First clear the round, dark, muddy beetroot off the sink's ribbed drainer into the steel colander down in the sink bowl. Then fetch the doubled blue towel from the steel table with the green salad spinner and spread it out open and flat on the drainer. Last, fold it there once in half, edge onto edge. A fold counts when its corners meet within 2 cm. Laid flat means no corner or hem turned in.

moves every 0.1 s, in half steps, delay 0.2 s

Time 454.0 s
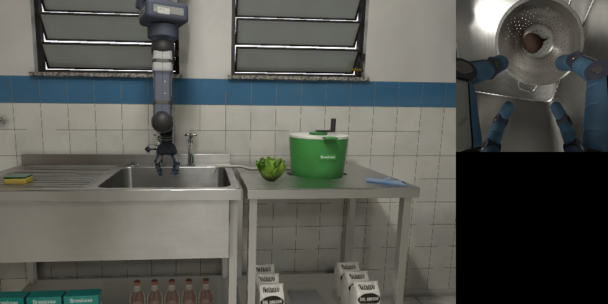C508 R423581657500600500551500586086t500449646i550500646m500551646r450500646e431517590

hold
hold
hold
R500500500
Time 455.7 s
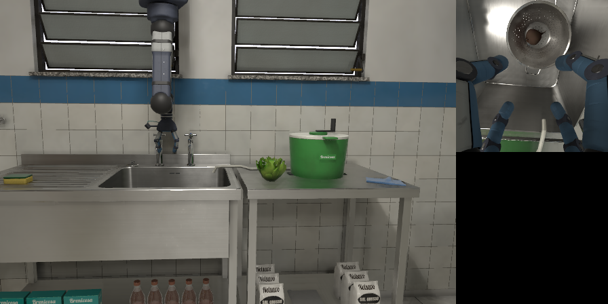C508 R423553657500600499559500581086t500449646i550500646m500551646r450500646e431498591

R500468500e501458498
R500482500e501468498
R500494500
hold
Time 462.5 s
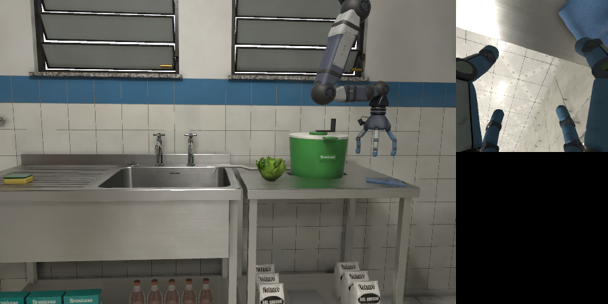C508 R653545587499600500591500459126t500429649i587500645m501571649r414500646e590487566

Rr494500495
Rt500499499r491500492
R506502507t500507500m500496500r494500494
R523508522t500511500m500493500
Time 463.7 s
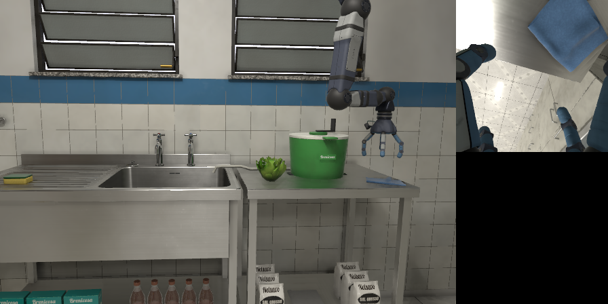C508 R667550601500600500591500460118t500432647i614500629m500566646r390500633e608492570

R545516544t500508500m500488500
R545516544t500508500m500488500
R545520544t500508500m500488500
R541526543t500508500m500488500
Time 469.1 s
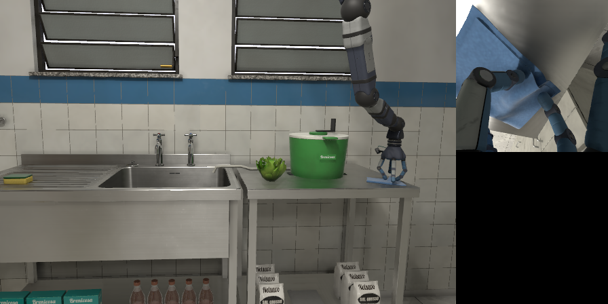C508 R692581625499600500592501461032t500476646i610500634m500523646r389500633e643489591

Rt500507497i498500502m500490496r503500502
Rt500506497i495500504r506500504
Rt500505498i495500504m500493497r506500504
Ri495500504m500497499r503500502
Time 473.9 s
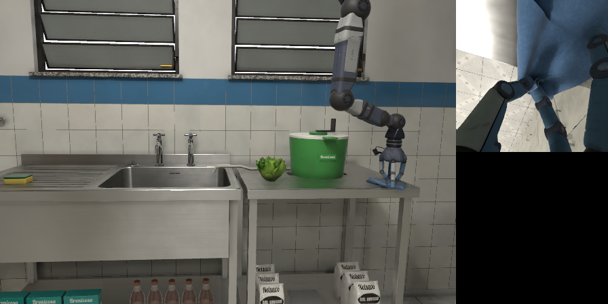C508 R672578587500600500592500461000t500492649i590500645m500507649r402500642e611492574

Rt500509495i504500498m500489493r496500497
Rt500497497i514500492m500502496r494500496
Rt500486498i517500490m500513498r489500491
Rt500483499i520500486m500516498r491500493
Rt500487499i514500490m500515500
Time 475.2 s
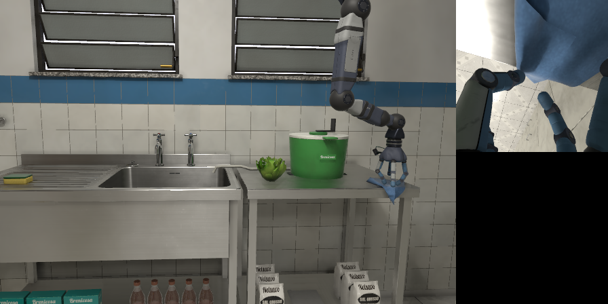C508 R673578587500600500592500461031t500477647i614500630m500523647r391500634e611492574

R501448503501502498500r498500498
R503452510501514498500
R505476519500526500500
R509492525500534500500
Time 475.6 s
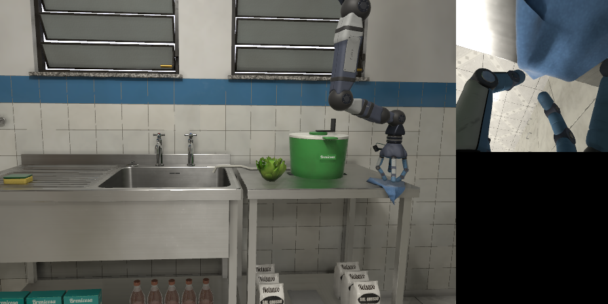C508 R673571588501600500591499459031t500477647i614500630m500523647r386500629e609492573

R511498526500534500500
R509500525500534500500
R508502527502536501500
R510500528502536501500
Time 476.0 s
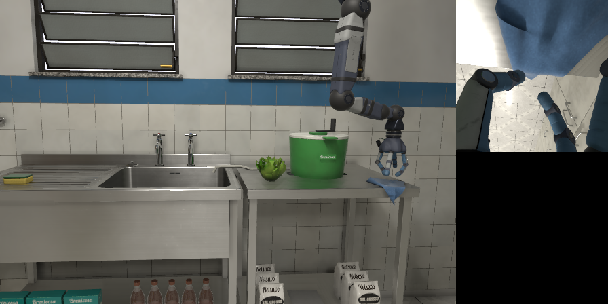C508 R674569592501600500581499441031t500477647i614500630m500523647r385500629e611492573

R511500526500534500500
R508502527500534500500
R508500527500536500500
R511500526500536500500
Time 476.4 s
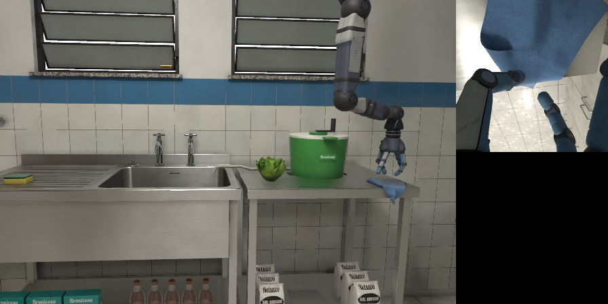C508 R676569598501600500563500422031t500477647i614500630m500523647r385500629e615493574

R511500526502534501500
R511500526502534501500
R507500525500534500500
R508500527500534500500
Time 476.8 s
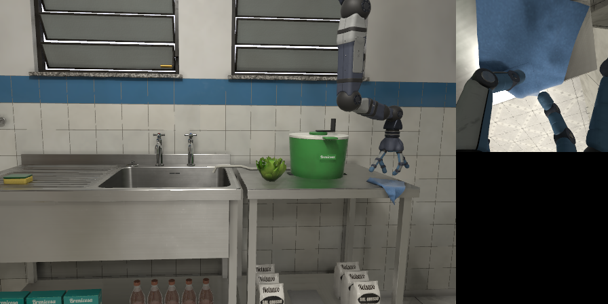C508 R679569604500600500540500409031t500477647i614500630m500523647r385500629e619493575

R508502527500536500500
R511500526500536500500
R511500526500534500500
R509500525500534500500
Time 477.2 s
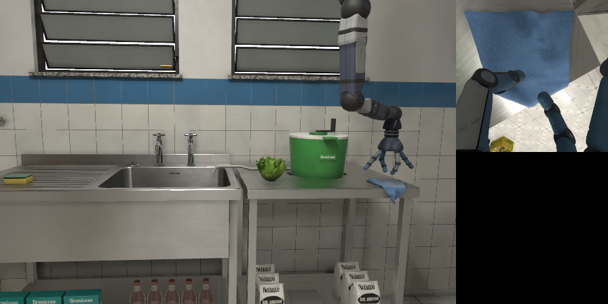C508 R680569609500600500515500401031t500477647i614500630m500523647r385500629e623493578

R508500527502534501500
R508500527502534501500
R511500526501536498500
R508502527500536500500
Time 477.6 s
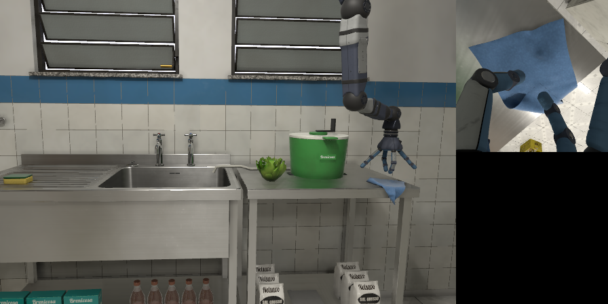C508 R682569615500600500490500401031t500477647i614500630m500523647r385500629e627493580

R511500526500534500500
R511500526500534500500
R507500525500532500500
R509500521500528500500
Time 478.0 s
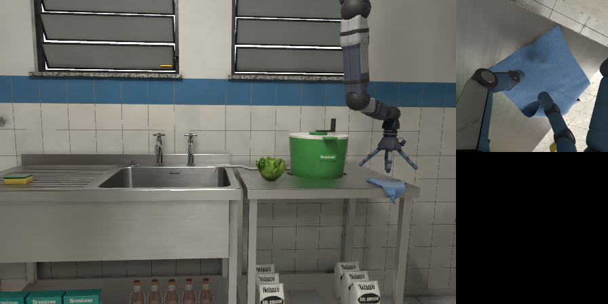C508 R685570621500600500464500407031t500477647i614500630m500523647r385500629e631492583

R508500518500524500500
R504500512500516500500
hold
hold
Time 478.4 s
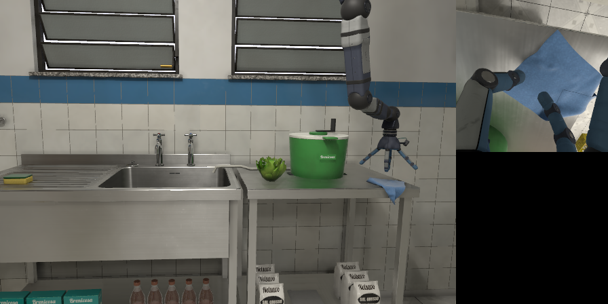C508 R686570625500600500445500417031t500477647i614500630m500523647r385500629e634491587

R503524499503496499500
R503550499
R503552499500496500500
R504540500500496500500
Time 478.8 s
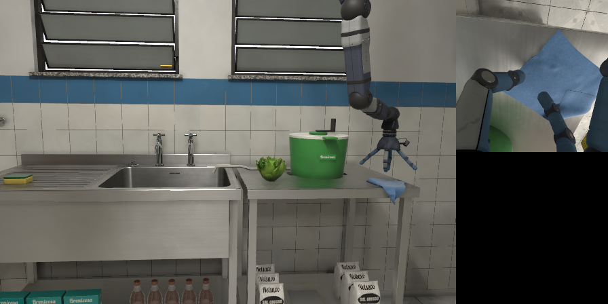C508 R687572626500600500443500418031t500477647i614500630m500523647r385500629e635491587

R503522499
hold
R498502499
hold
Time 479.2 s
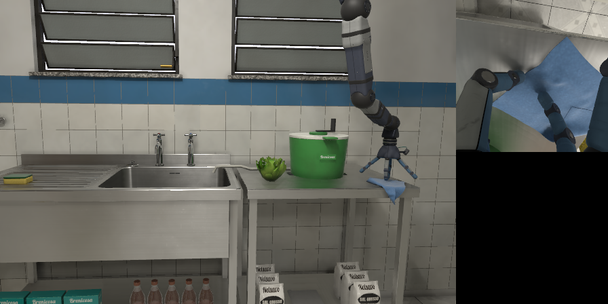C508 R687580626500600500445500416031t500477647i614500630m500523647r385500629e638490589

hold
R500502500
hold
R500504500
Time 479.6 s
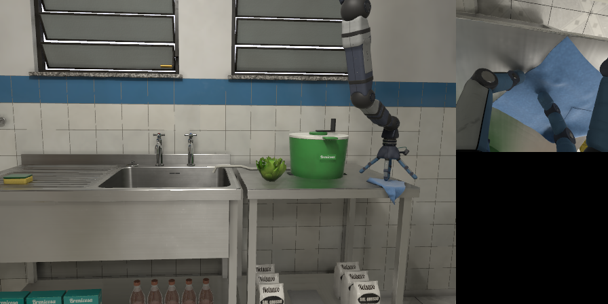C508 R687581626500600500445501416031t500477647i614500630m500523647r385500629e638490589

R500504500
R500504500
R500506500
R500504500
hold
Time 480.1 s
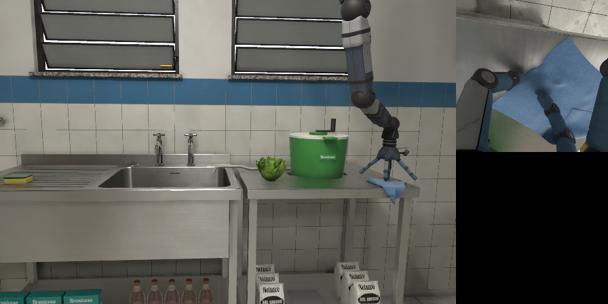C508 R687581626500600500445500416029t500477647i614500630m500522646r385500629e638490589

Rm501501501
Rm501502501
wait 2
Rt500504500m500498501
Rt500505500m500496501
Rt500505500
Rt500505500m500496501
Rt500505500m500496501
Rt500505500m500496501
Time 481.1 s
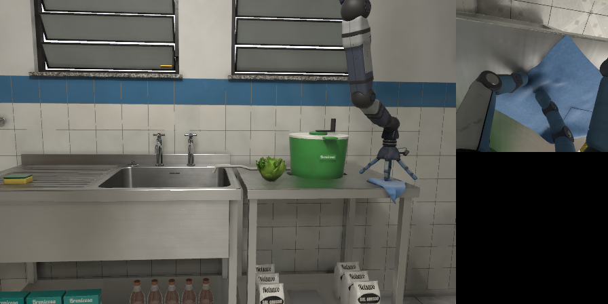C508 R687581626500600500445500416020t500482647i614500630m500517646r385500629e638490589

Rt500505500m500496501
Rt500505500m500496501
Rt500505500m500496501
Rt500505500m500496501
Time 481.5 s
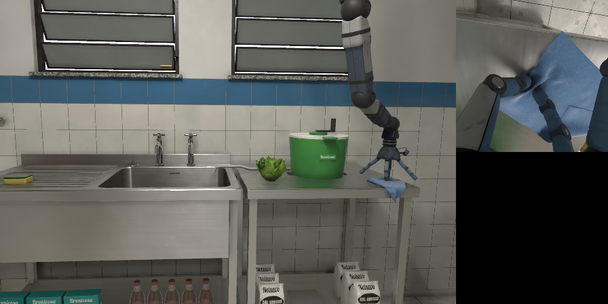C508 R687581626500600500445501416007t500488647i614500630m500511646r385500629e638490589

Rt500505500m500496501
Rt500506499m500497500
Rt500504499m500498499
R498506499t500507496m500492496r501500501
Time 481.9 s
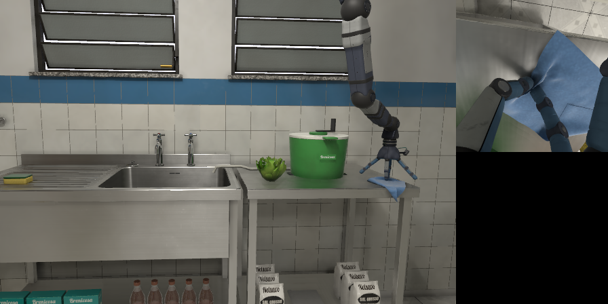C508 R687581626500600500445501416000t500492648i614500630m500508648r385500629e638490589

R498504499t500510494i497500503m500487493r506500505
Rt500511494i493500506m500485492
Ri492500507r506500505
Ri493500506r506500505
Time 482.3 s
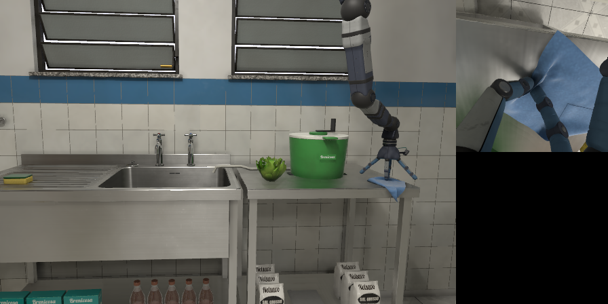C508 R687581626500600500445501416000t500492648i613500631m500507647r388500631e638490589

Ri493500505r506500505
Rr507500505
Rr507500505
Rr504500503
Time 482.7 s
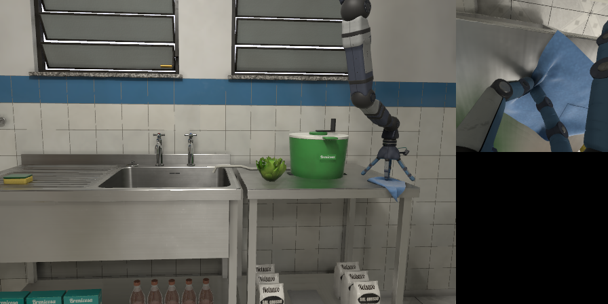C508 R687581626500600500445501416000t500492648i603500639m500507647r394500637e638490589

Ri501500499r504500502
R497488497r501500500
R495466491
R492450488r503500502
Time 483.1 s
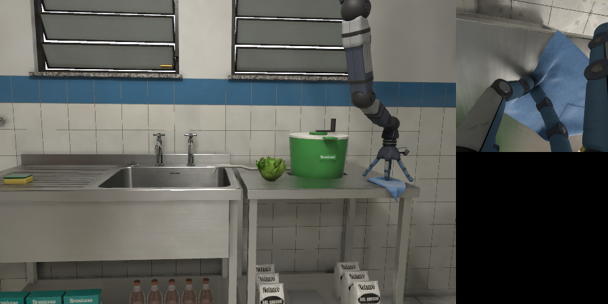C508 R687581626500600500445501416000t500492648i598500642m500507647r401500641e638490589

R492444488500502500500r506500503
R493456491
R496478494r503500501
Rr503500501
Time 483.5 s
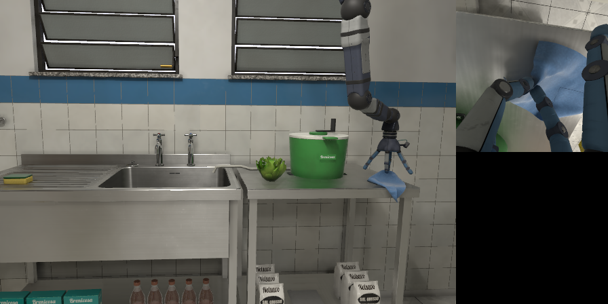C508 R685570623501600501444501417000t500492648i596500643m500507647r406500643e632492585

Rr503500501
Rr504500502
hold
hold
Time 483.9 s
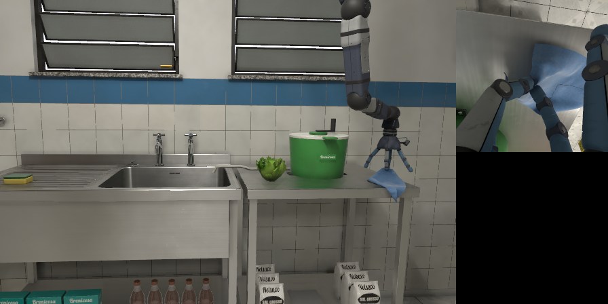C508 R685569623500600500445501417000t500492648i596500643m500507647r409500644e632492584

R497476492502488496500
R494452482503476493500
R491438475501470498500
R494434474495466507500
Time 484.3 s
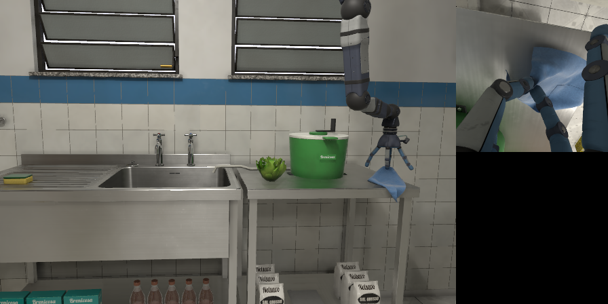C508 R685565622502600501450502414000t500492648i596500643m500507647r411500646e631492584

R495436476495464507500
R495442476497464503500
R495450476497464501500
R498458478499464502500
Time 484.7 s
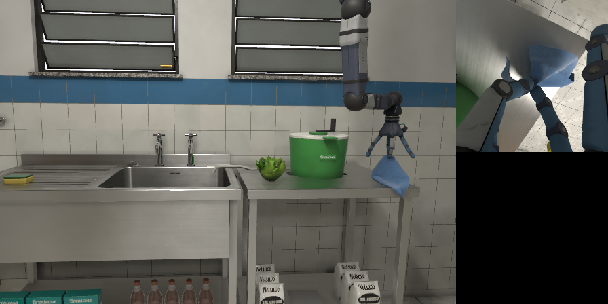C508 R683552617500600501472501404000t500492648i596500643m500507647r411500646e627493581

R498464480499464502500
R498466480500464500500
R500468478500464500500
R500470478501466498500
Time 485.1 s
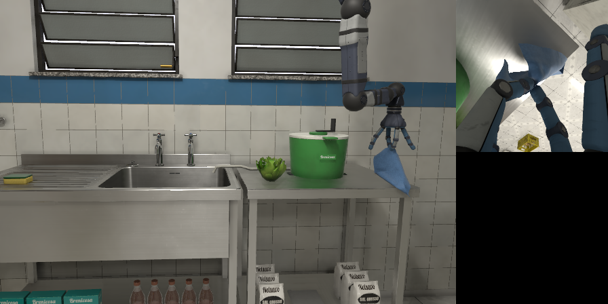C508 R683543612500600500499500400000t500492648i596500643m500507647r411500646e626493579

R499470480500466494500
R496470479502466490500
R498468480503466486500
R498468480503464486500
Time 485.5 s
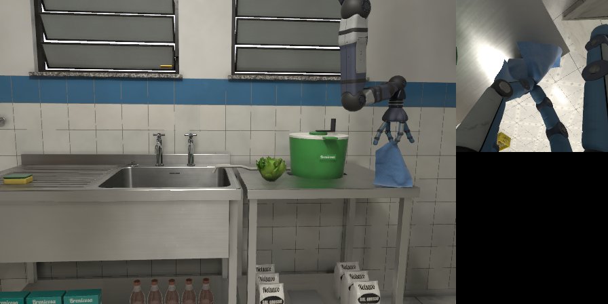C508 R683536608503600501525501403000t500492648i596500643m500507647r411500646e624493578

R498468480502464486500
R498470480499466487500
R499472482498468488500
R500476485497472490500
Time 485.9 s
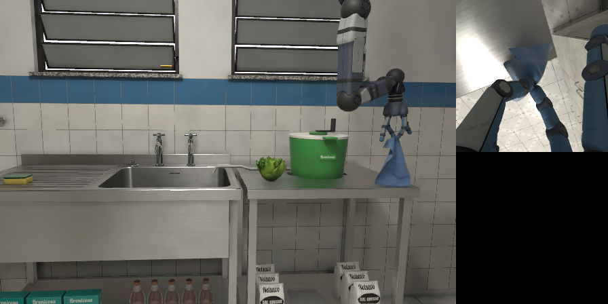C508 R682529603513599506549499413000t500492648i596500643m500507647r411500646e619493575

R500486489499484493500
R500496496499494497500
hold
hold
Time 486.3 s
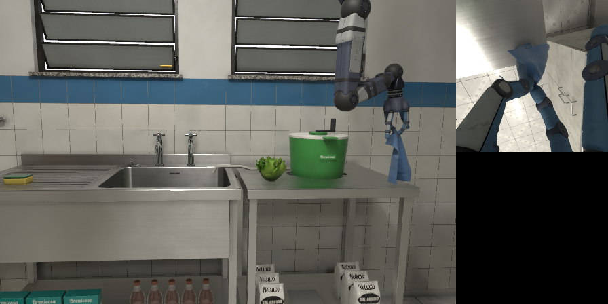C508 R682525601518598507563494422000t500492648i596500643m500507647r411500646e615493574

hold
hold
B493500503
B479501508
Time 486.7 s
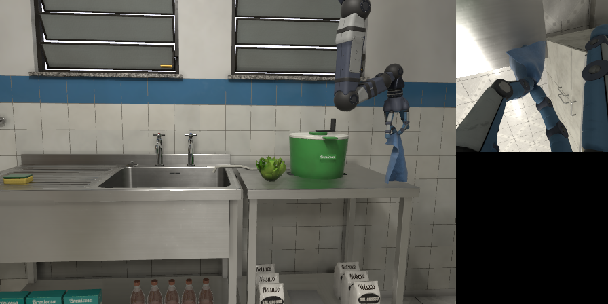C508 R682525601518598507563494422000t500492648i596500643m500507647r411500646e615493574

R496500498 B464502514
R496500498 B452502519
B444502522
B440502523
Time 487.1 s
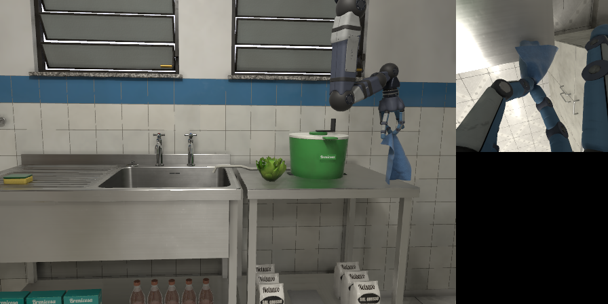C508 R673525597517598507565494424000t500492648i596500643m500507647r411500646e609493569

B443502522
B451501520
B462501516
B477501510
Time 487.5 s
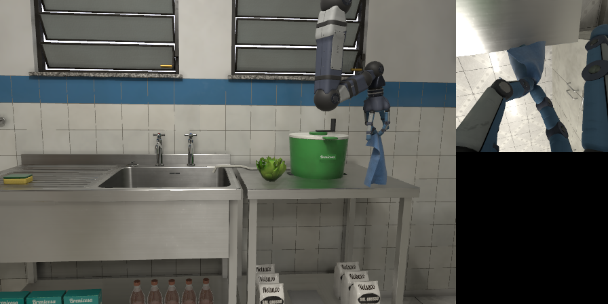C508 R652525585517598508570494429000t500492648i596500643m500507647r411500646e590493553

B491501504
B496504502
B491509505
B482516510
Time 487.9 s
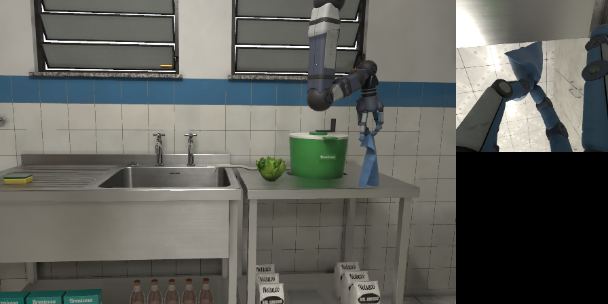C508 R645525580517598509572494430000t500492648i596500643m500507647r411500646e581493546

B474522515
B468527519
B462531522
B457535524
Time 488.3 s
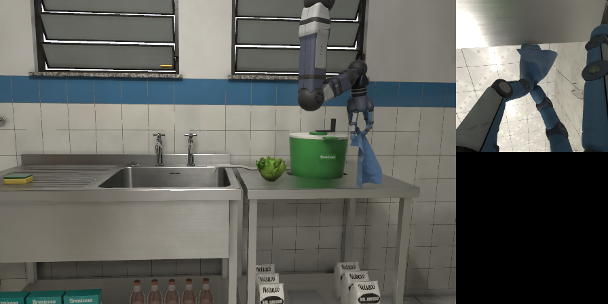C508 R633525581516598510574494433000t500492648i596500643m500507647r411500646e573493545

B453539526
B450542529
B447544530
B445544531
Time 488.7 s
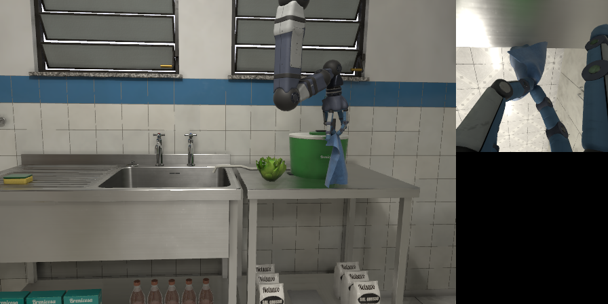C508 R606525582515598511579494438000t500492648i596500643m500507647r411500646e551493541

B445545531
B446544531
B448543530
B450541529
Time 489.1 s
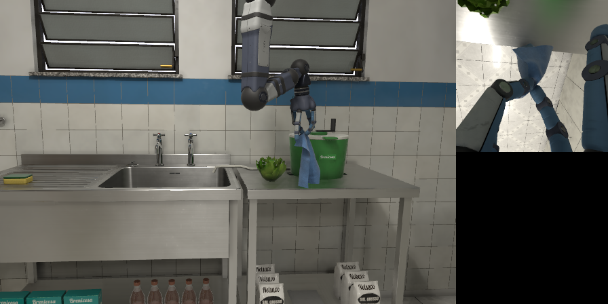C508 R573525579514598512584494446000t500492648i596500643m500507647r411500646e522493534

B453539527
B458536524
B463531521
B468526518
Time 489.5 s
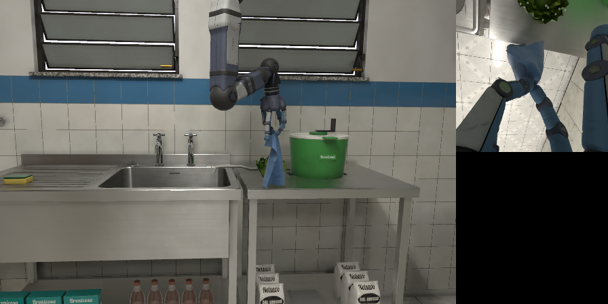C508 R544525574513598513588494453000t500492648i596500643m500507647r411500646e496493525

B474521515
B481516511
B489510507
B496505503
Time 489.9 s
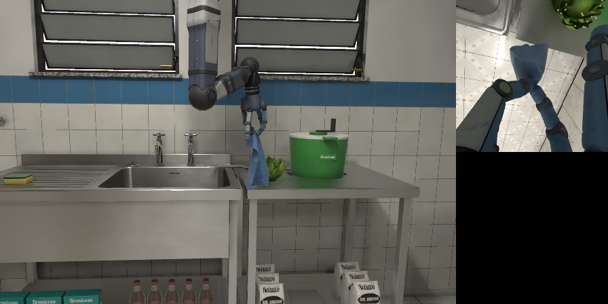C508 R526525570513598514590494458000t500492648i596500643m500507647r411500646e479493517

B501505502
B504510505
B506518509
B508526514
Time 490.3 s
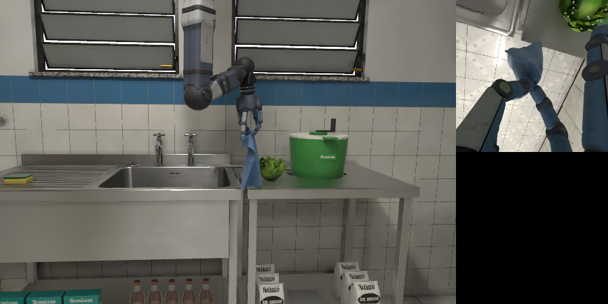C508 R522525570513598514591494459000t500492648i596500643m500507647r411500646e475493516

B510533517
B513540521
B515546524
B516552527
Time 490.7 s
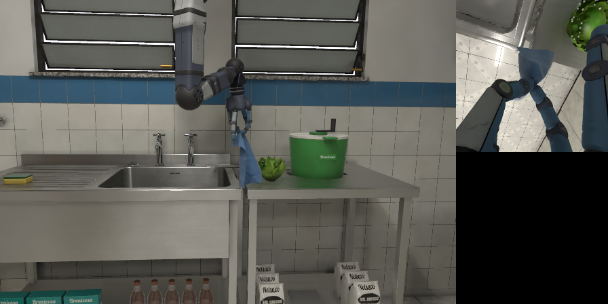C508 R511525580512598515593494463000t500492648i596500643m500507647r411500646e467493523

B518556529
B519560532
B520564534
B520567535
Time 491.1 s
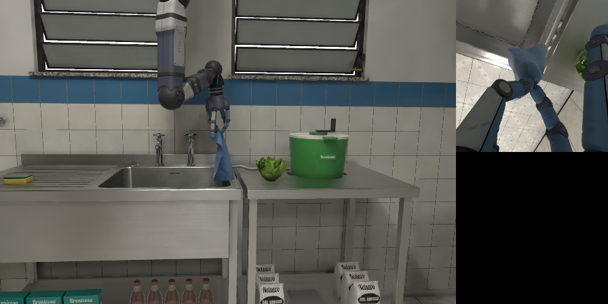C508 R488525598511598516595494470000t500492648i596500643m500507647r411500646e450493537

B521568535
B522569536
B522570536
B521569536
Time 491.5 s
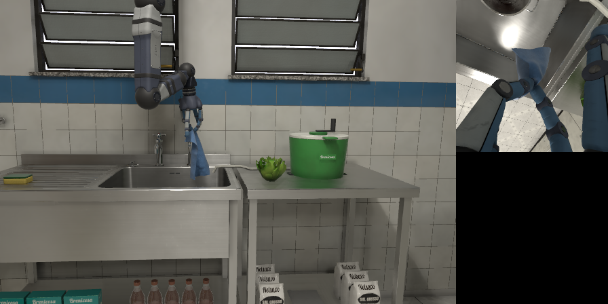C508 R457525618509598517598494481000t500492648i596500643m500507647r411500646e426493553

B520567535
B520564534
B520561532
B518557530
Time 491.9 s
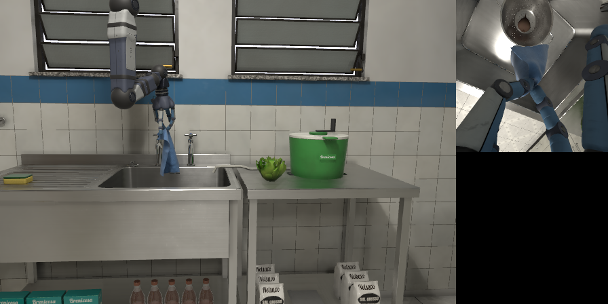C508 R423525635507598517599494491000t500492648i596500643m500507647r411500646e399493567

B516553528
B515547525
B514541521
B512534518
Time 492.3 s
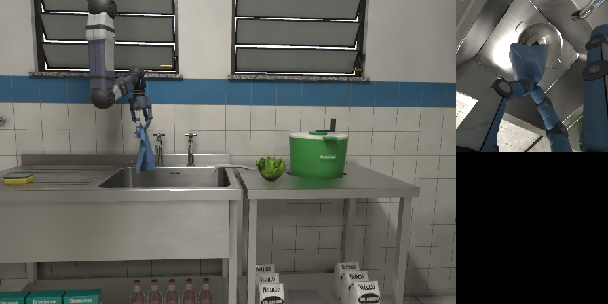C508 R394525646506598518600494500000t500492648i596500643m500507647r411500646e376493576

B509527514
B506520510
B504512507
B502505503
